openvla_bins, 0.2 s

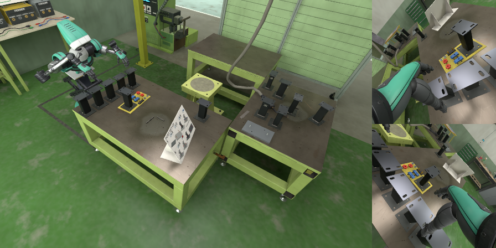R -910 -450 1858, -6 69 72, 98 18 -9, 96, tips 15 -12 123, 21 106 124, 4 106 125, -13 107 122, -28 104 102. L -682 -637 2105, -6 69 72, -85 -41 33, 96, tips 15 12 123, 21 -106 124, 4 -106 125, -13 -107 122, -28 -104 102. Base. Camera 1414, 6 -69 -72

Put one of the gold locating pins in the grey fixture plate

128 128 128 128 128 128 255 128 128 128 128 128 128 128 128 128 128 128 128 128 128 128 128 128 128 128 128 128 255 128 128 128 128 128 128 128 128 128 128 128 128 128 128 128 150 126 123
